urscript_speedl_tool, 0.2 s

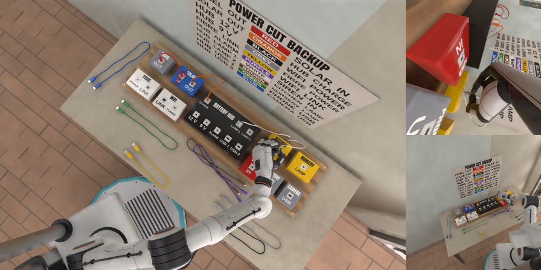R 327 1194 133, 78 42 47, -50 -3 86, 0, tips 26 53 155, 27 78 157, 10 64 89, -14 61 79, -31 60 72. Base. Camera 1277, 0 99 15, 100 0 0

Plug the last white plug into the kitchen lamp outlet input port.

speedl(in_tool([0.002, -0.002, 0.004, 0.00, 0.00, 0.00]), a=5)
rq_move(255)
set_thumb([0.000, 0.000, 0.000])
set_index([0.000, 0.000, 0.000])
set_middle([0.000, 0.000, 0.000])
set_ring([0.000, 0.000, 0.000])
set_little([0.000, 0.000, 0.000])
set_base([0.000, 0.000, 0.00])
